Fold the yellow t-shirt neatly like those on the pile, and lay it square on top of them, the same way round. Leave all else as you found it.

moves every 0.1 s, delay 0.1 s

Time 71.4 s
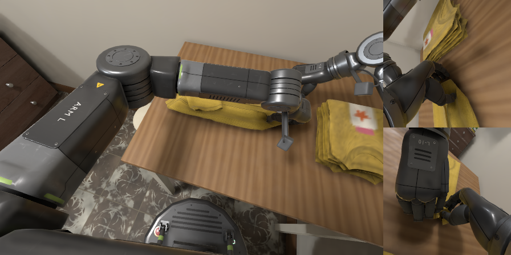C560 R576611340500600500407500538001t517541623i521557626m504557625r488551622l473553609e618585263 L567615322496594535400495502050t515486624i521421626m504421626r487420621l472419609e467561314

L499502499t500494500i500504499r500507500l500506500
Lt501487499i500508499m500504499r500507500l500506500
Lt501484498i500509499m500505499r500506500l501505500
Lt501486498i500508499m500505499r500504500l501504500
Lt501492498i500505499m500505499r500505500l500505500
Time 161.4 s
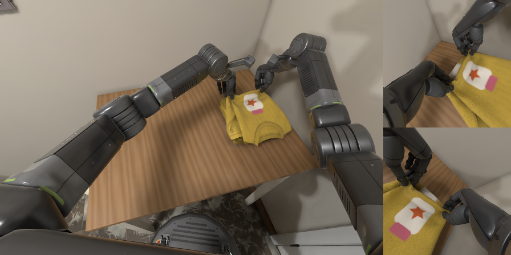C555 R571622385501598482459517589001t514541623i521556625m504557625r487551622l472552609e583586298 L540621377527594479468489406000t518464626i522446627m504450625r487453621l472451610e456583316

R497504505 L497504505
R497504504 L497504505
R498502504 L497503504
hold
hold
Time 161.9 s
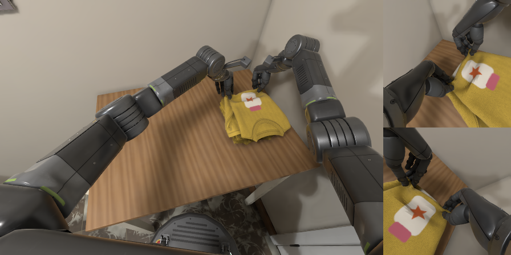C555 R570625389501598482459517589001t515541623i521556625m504557626r487551622l472552609e580583301 L538625381527594479467489406000t518464626i522446627m504450625r487453621l472451610e457583316

hold
hold
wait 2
R498500500 L498499501
R498500502 L498499502499500500500
R497499503 L498498503
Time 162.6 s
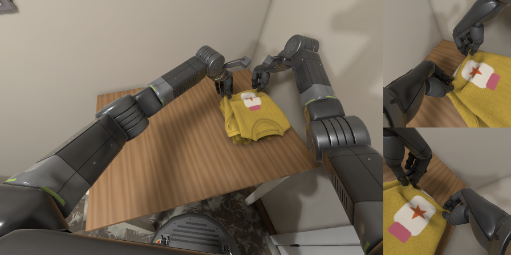C555 R570625390501598482459517590001t515541623i521556625m504557626r487551622l472552609e579582301 L538625382527594479468489406000t518464626i522446627m504450625r487453621l472451610e458583316

R498499503 L498499504
R498499504499500499500 L497499504
R498499504 L497499503
R497499504 L497499504
R498500503 L497499504499500500500
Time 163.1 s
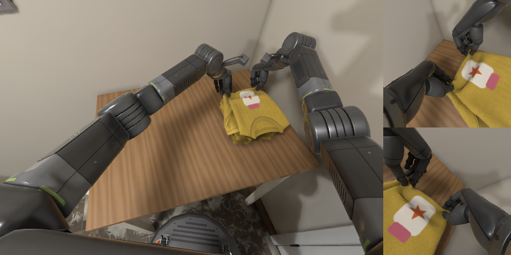C555 R569625392502598481459518589001t515541623i521556625m504557626r487551622l472552609e577578303 L538625384527594478468488406000t518464626i522446627m504450625r487453621l472451610e459581316

R498499502500500500500 L497499503
R498499502 L498499502e501494502
Le499494501
hold
hold
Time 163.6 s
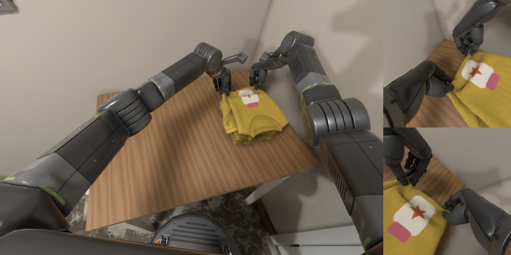C555 R569625394502598481459518589001t515541623i521556625m504557626r487551622l472552609e574574305 L537625386527594478468487406000t518464626i522446627m504450625r487453621l472451610e460579317

hold
hold
R498499501t502513495i499491497m500495498l500501500 L500499499500500499500t499480492i499512495m500504498r500499500l500499500
R497499502t501505498i500496498m500498499r500503500l500504500 L501499498501500499500t498486495i499507497m500500499r500496500l499496500
R497499503503500500500t500495500i500502499m500503499r500508500l500509500 L501499499503500500500t497499498i499496499m500492500r500490500l499487501
R497499502506500501500t500495501i500502500m500501500l499507500 L501499501506500501500t497497499i499499499m501496500r500493500l500493500
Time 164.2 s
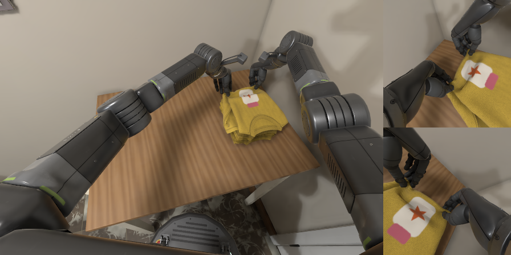C555 R568625395502598481459518589002t515540623i521557625m504557626r487553622l472555609e573571306 L537625385528594479468488406001t518464625i522445626m503449625r487451621l471449610e460579317

R498499501508500502500t500489501i500508500m500507500r500508499l499510500 L501499502508499502500t497503499i500495498m501491500r500492500l502494499
R499499501508500502500t500493501i500504500m500503500r500504500l500504500 L501498502509500503500t498502500i500497499m500496501l501497499
R498499501509500502500t500489500i500507500m500507500r500508500l501508500 L500499502509500503500t498508499i500491499m500492500r500491500l500492500
R497499502509500503500t500494500i500502500m500502500r500503500l501502500 L500500502509500502500t498505499i500497500m500498500r500496500l500495500
R497500502509500503500t501490499i500506500m500506500r500507500l501507500 L500500503509500502500t499510500i500494501m500493500r500493500l500492500
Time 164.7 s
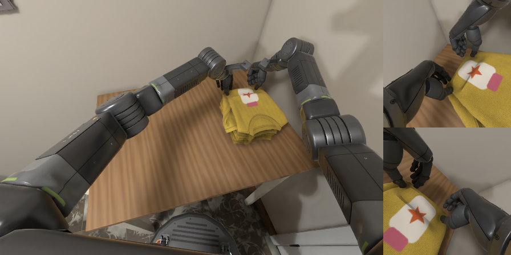C555 R567626397499600496458503591022t515528624i521565625m504565625r487565622l472567609e577582301 L538625388523597493468501405016t515469624i521437625m504438625r487438621l472437609e458581317

R497501503509500502500t500493500i500502500m500502500r500503500l500503500 L500500503508500502500t499507500i500498501m500496500r500496500l500496500
R498501502508500502500t500491500i500506500m500506500r500506500l500506500 L500500503508500502500t500511499i500492500m500492500r500492500l500492500
R499501502506500502500r500504500 L499500502507500502500t500505500i500497500m500497500r500497500l500497500
R499502501505500501500t501494500i500504500m500504500r500504500l500504500 L499500502505500501500t500508500i500495500m500495500r500495500l500494500
R498502500 L499500501503500500500i500497500
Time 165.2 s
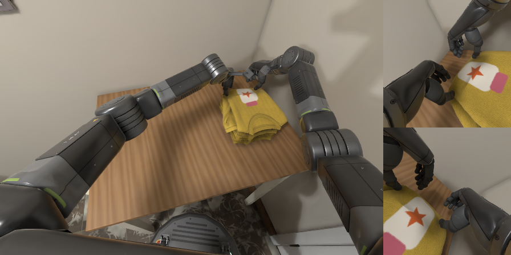C555 R566626400494599510459488590038t515518624i521571625m504572625r487572622l472574609e579590298 L538625390520598507468513406034t515479623i521430625m504430625r487430621l472428609e457583316

R499498500501500500500t500497500 L499498500r500497500
R499494499t500498501i500501500m500501500r500501500l500501500 L499494499i500498500m500498500r500498500
R499488498501500501500t500500501 L499487499501500500500m500499500
R500482497502500501500t500501501r500501500 L500481497502500500500t499500501m500499500l500499500
R500477493503500500500t500503500 L501476493502500501500t500497501
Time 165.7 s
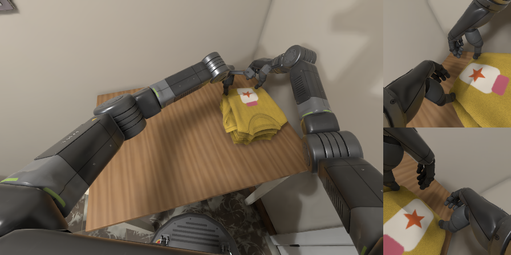C555 R566622400494599513459486590042t515516624i521573625m504573625r487574622l472576609e580591296 L538622390520598510468516407043t515485624i521427625m504427625r487426621l472425609e456582316

R501475490503500500500i500501500m500501500l500501500 L500474490503501501500t500496501
R502480486 L494480486503504499500
R502486482t500501500 L487488482502508499500t500497500m500501500e471502501
R501491481 L484492480502510499500e468503500
R501492481500501501500r500501500 L484492479503511498500e468504498
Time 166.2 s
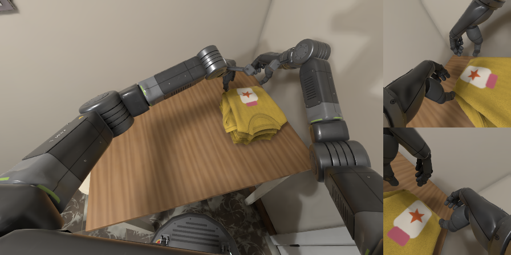C555 R567613393494598516459483589040t515519624i521574625m504574625r487574622l472577609e584594292 L535613384520597513461520410039t515480625i521427625m504427625r487426621l472424609e448581318

R501493480 L484494479502511498500
R501493480 L484495479502510498500i500501500r500501500l500501500
R499494481500501500500 L485496480503510498500
R499495481t500499500i500501500m500501500r500501500l500501500 L485497480504510498500t500499500l500502500
R499495480 L484499479505509498500i500501500m500501500r500501500
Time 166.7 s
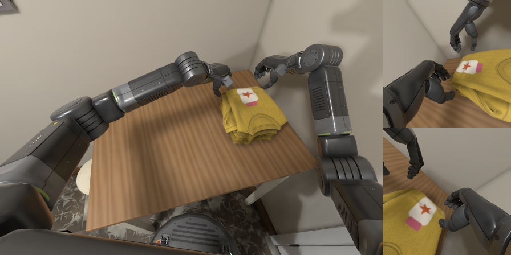C555 R568610383493598517461482590040t515519624i521574625m504574625r487575622l472577609e589600286 L528610373527595514445527421037t515480625i521427625m504427625r487427621l472425609e431584315

R499495480501500501500l500501500 L484500479506509498500t500499500m500501500r500501500
R498495480 L485500479507509498500t500499500i500501500m500501500
R496496480501501500500 L485500479507509498500r500501500l500501500
R496497480501501500500 L485500480507509498500t500498500i500501500m500501500
R496498482 L486499482506509498500
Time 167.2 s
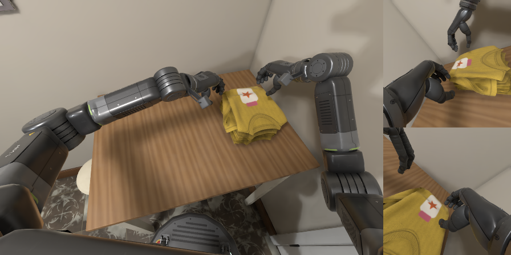C555 R567608373493598519462480590041t515518624i521575625m503575626r487576622l472578609e593605279 L520610362533592521434539435035t515478625i521429625m504428625r487428621l472426609e416587309

R497498489 L492499488
R499499496 L497499496501502499500
hold
hold
L500499499
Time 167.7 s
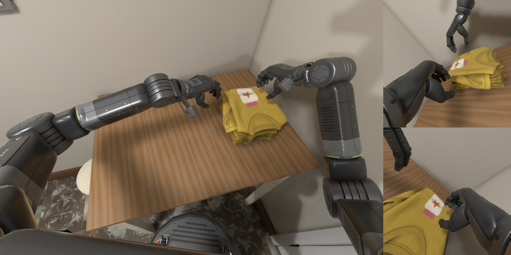C555 R566608369492598519462480590041t515518624i521575625m503575626r487576622l472578609e594607275 L517610359536590523431543442033t515477625i521429625m504429625r487428621l472427609e410587306

hold
L500499499
L501499499
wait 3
Lt504498500i500496500m500499500
Lt528485497i501477500m500487503r500495501l500499500
Lt548465485i503454492m499459502r499478502l498491499
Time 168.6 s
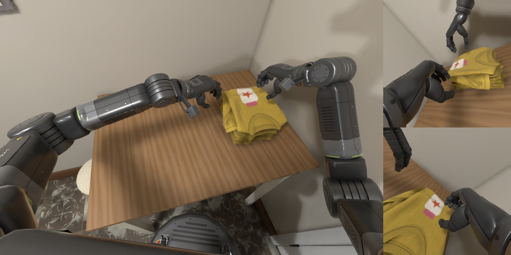C555 R566608369493598519462480590041t515518624i521575625m503575626r487576622l472578609e594607276 L517610359536590523431543442033t516476625i521428625m504429625r487428621l472427609e410588306

Lt545447468i504445480m500441492r497448492l494479496
Lt518441457i504455474m500441478r496439478l491464487
Lt493453464i503476482m501465481r497459479l492466483
Lt487473478i502488489r499483488l495477483
Lt491489492m500491491r499493493l497488488
